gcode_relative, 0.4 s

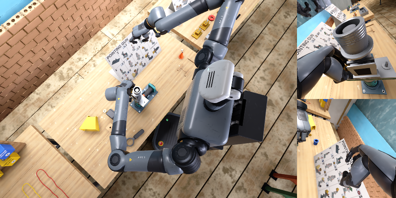R 470 -369 335, 0 0 -100, 94 34 1, 16, tips 17 24 108, 26 68 109, 6 44 75, -13 40 66. L 448 -96 183, -17 1 -99, 2 100 1, 15, tips 17 -32 122, 25 -64 124, 6 -63 124, -13 -40 63. Base. Camera 229 252 1302, 8 -28 -96, -96 -28 0

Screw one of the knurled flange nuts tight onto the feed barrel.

T1 G91 G1 X0.0 Y0.0 Z0.0 A0.0 B0.0 C0.0 S15.5
T2 G91 G1 X0.7 Y0.1 Z0.6 A-0.2 B0.0 C-43.5 S0.1
T2 M100 (middle) 0.0 1.3 -0.3
T2 M100 (ring) -0.1 0.0 -3.6
